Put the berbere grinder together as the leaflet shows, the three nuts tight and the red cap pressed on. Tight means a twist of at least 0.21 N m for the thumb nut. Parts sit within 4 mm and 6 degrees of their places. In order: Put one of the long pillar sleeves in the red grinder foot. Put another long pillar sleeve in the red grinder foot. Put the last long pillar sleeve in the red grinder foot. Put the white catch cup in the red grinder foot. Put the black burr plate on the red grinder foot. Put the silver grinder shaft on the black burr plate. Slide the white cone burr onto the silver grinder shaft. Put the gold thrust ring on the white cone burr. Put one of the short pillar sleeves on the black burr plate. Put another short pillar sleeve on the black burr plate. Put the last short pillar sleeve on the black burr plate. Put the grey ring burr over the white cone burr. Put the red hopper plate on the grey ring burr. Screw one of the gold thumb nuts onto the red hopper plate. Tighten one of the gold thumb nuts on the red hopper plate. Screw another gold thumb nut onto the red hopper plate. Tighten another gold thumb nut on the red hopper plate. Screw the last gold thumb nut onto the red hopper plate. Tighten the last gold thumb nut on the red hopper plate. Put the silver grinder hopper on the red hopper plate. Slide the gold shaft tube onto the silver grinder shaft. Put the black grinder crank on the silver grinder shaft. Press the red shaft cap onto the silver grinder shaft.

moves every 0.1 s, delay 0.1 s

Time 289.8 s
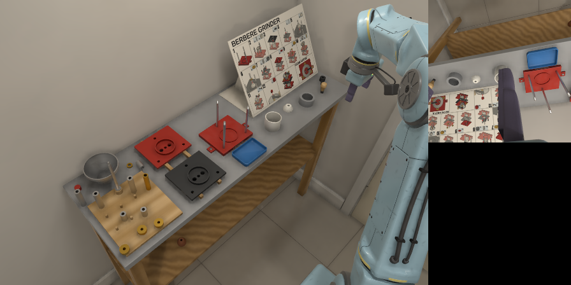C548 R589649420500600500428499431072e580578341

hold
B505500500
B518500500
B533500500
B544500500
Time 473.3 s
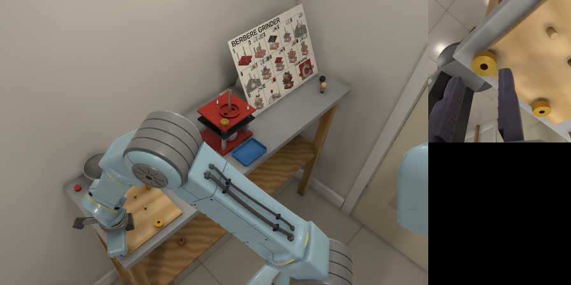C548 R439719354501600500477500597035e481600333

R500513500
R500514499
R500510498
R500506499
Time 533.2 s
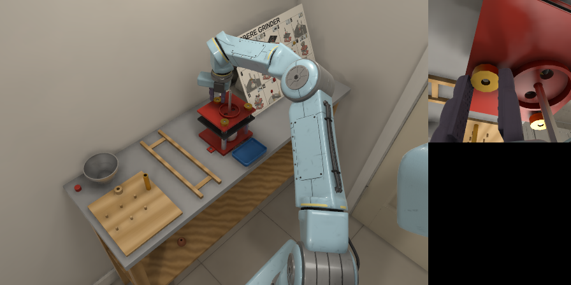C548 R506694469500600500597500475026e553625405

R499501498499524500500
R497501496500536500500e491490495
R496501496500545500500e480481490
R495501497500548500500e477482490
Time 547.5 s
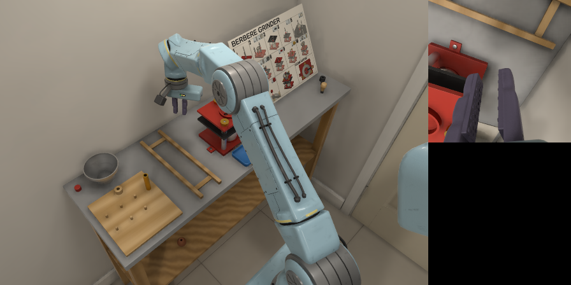C548 R469688446496598483402500522012e512614388

R458514467493501502500
R459514468494502501500
R459515468494502502500
R458516467493502502500
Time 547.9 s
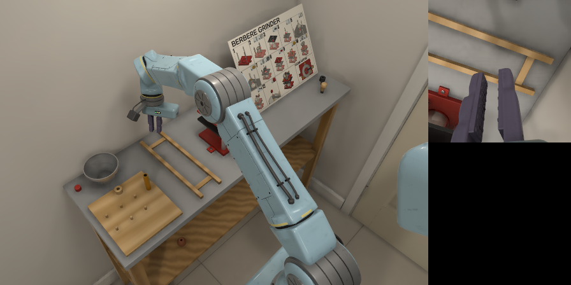C548 R451694432494596474403500524013e503618385

R459518468493501502500
R460518470493501502500e481521498
R465518474494502502500e483521499
R469517478495502502500e484520498
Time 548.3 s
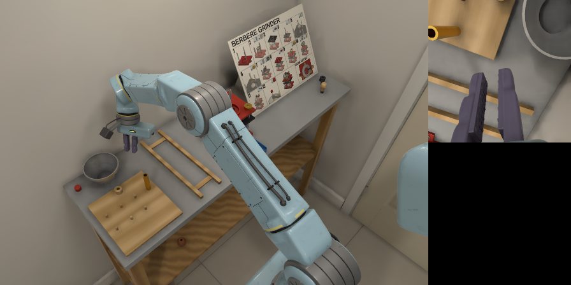C548 R433702418491593464403501526013e493625383

R477514485
R487511492498500501500
R495507497
hold
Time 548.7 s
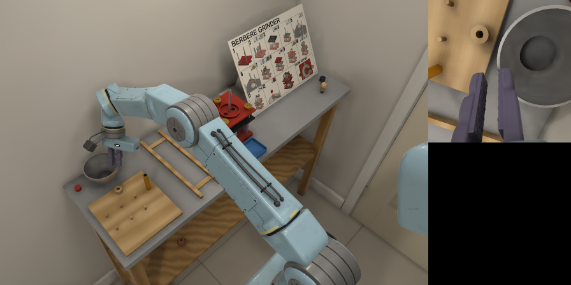C548 R423708410489591459404500528013e488633383

hold
R500499500
hold
hold
R500508501
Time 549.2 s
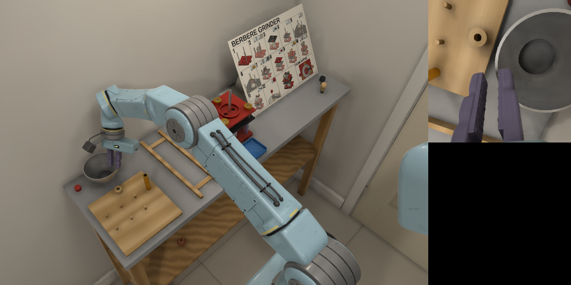C548 R422709410488590459404500528013e487633383

R500515501
R501516500
R503510499
R502506499
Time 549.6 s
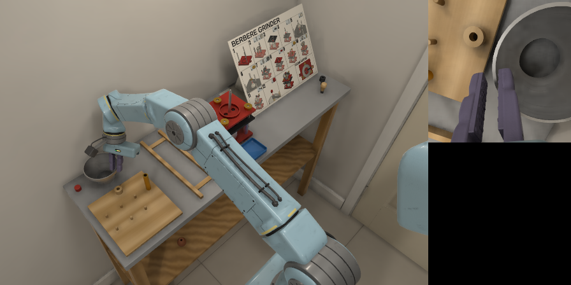C548 R423714410488590459404500528013e487636383

hold
hold
R501500500500500500487
hold
R500500500
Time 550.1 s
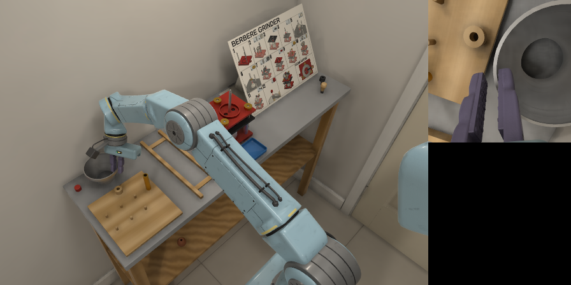C548 R423715410488590459404500528013e487636384

hold
hold
hold
hold
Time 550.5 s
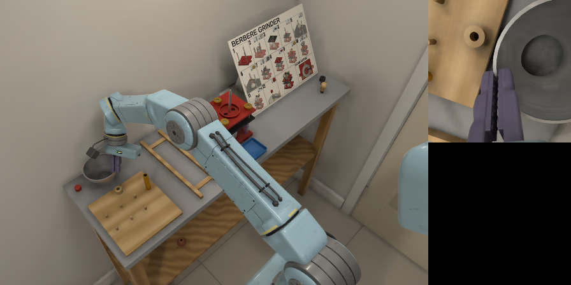C548 R423715410488590459404500528002e487636384

hold
R500491500
R500480499
R501468495501500500500
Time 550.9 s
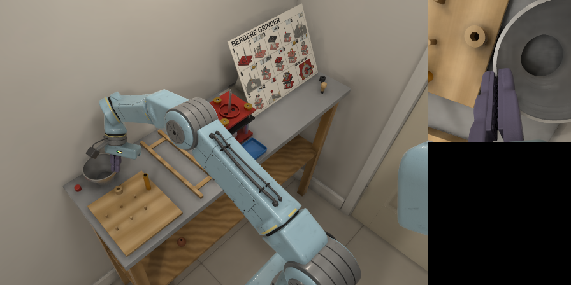C548 R423714410488590459404500528002e487635383

R503460490502500500500
R508455489503500499500
R513451492504499499500
R519452497506498498500
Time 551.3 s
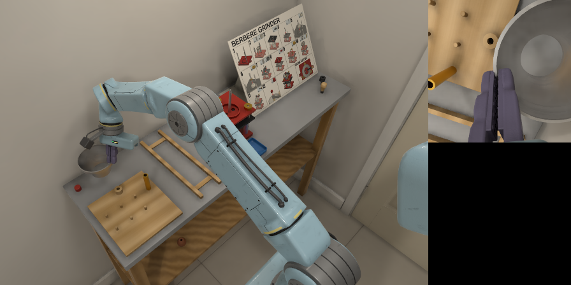C548 R425698407489592461404500528002e490622378

R524454501507498498500
R528456505507498498500
R531459509508498498500
R534463513507498498500
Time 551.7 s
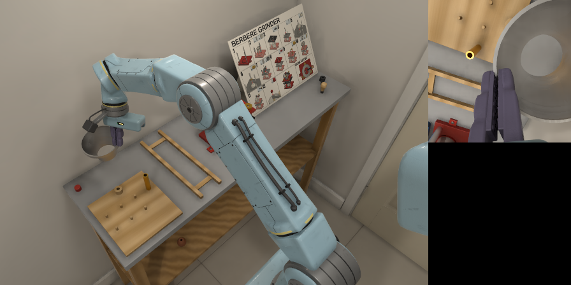C548 R435677407492595471403500525002e498605371

R537464516507497498500
R538467518506497498500
R539470519506497499500
R540474521505497499500
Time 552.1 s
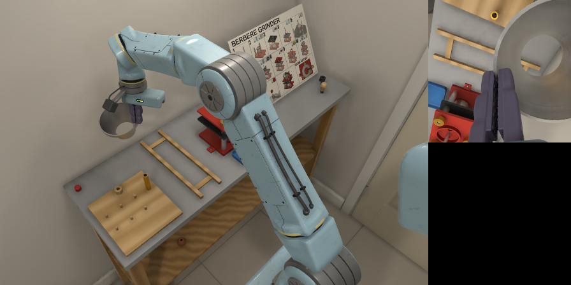C548 R450661413496598480402500521002e509594366

R542476523504497499500
R542479524502497499500
R543481525501497500500
R543485525500497500500
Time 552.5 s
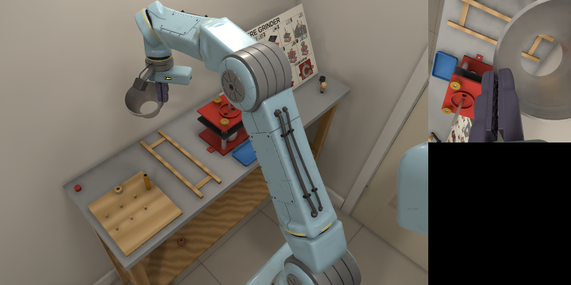C548 R469651423498599486401500516002e518589366

R543488525499497500500e521501512
R544491526498497500500
R544494527497497501500
R543498526495497501500
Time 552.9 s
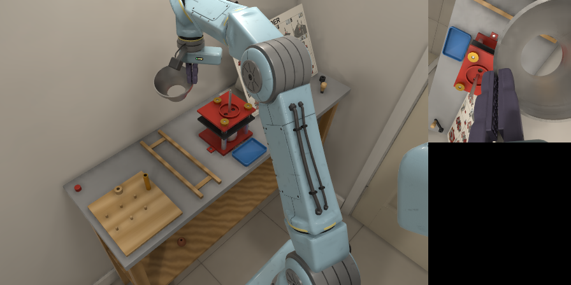C548 R488645435498599484401500512002e527589371

R543503526494497501500
R543509526493497501500
R542514526491497501500
R538522524491498500500
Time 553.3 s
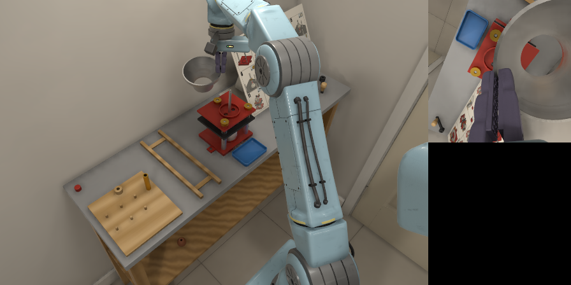C548 R507646446498597475400500507002e534596381

R535530522491498500500
R528537517491498501500
R521542513493498501500
R513542508495499500500
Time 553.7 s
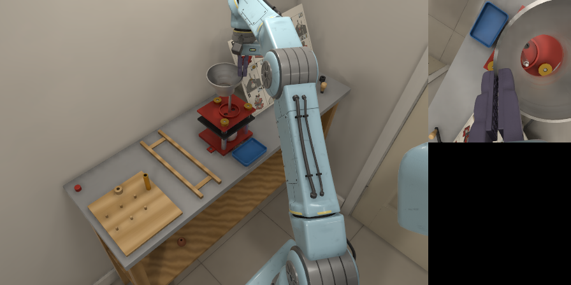C548 R522659456498592462400499504002e539610395

R507539504497500500500
R503531502
R501522500
R499510500500500500500
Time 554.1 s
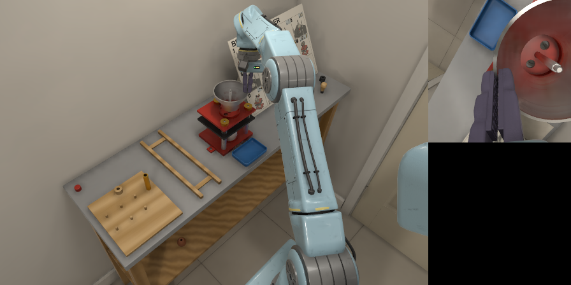C548 R526677458498590457400500503002e541618401

hold
hold
hold
R500501500500502502500
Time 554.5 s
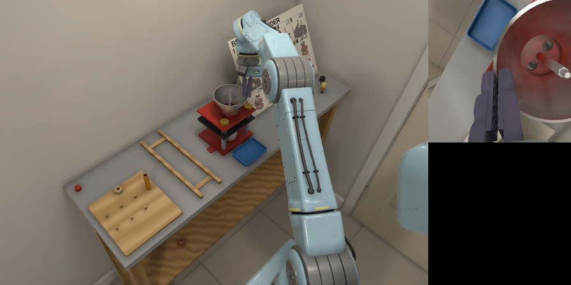C548 R526679458499590457400500503002e540618401

R500504500500504502500
R500504501500504502500
R499503500
R500503500
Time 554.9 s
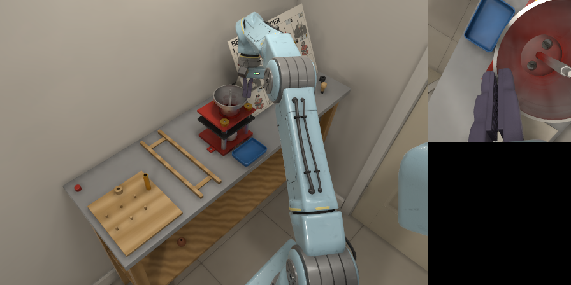C548 R526680458495590457400498507002e541618401

R500503500
hold
hold
hold
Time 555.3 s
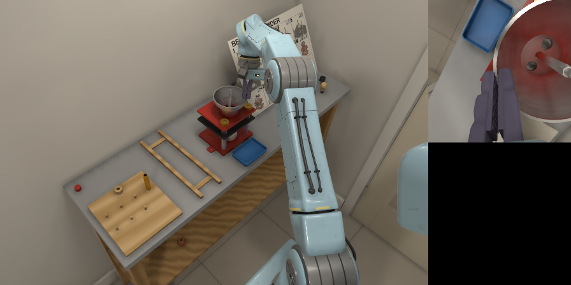C548 R526681458495590457400497507002e542618401

R500502500
R500504500500500500514
R500503500500500500507
R500501500
